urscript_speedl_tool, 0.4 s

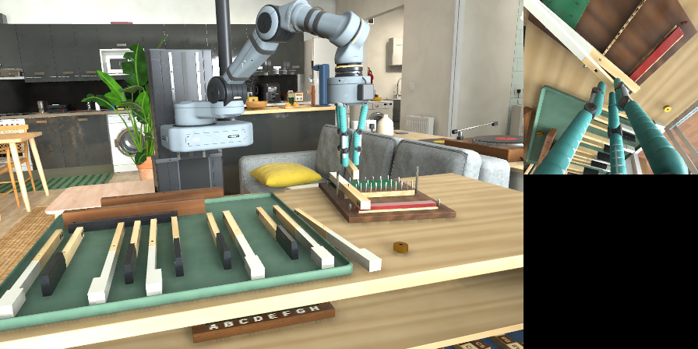R 205 175 938, 0 100 0, 100 0 -8, 20. Base. Camera 303, -1 21 98, 100 4 0

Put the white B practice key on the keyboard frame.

speedl(in_tool([0.018, 0.061, 0.037, 0.01, 0.00, -0.28]), a=5)
rq_move(234)
set_base([0.000, 0.000, 0.000])
